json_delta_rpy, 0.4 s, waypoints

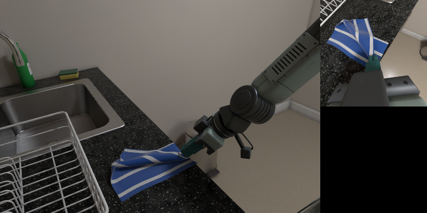R 449 -110 946, 51 43 -74, 66 -75 2, 2. Camera 12 192 1383, 78 -40 -49, -48 -87 -5

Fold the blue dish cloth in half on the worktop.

{"arm": {"position": {"x": -0.2, "y": 0.0, "z": 0.1}, "rotation": {"roll": 0.0, "pitch": 0.1, "yaw": -0.1}, "grip": 0.30}}
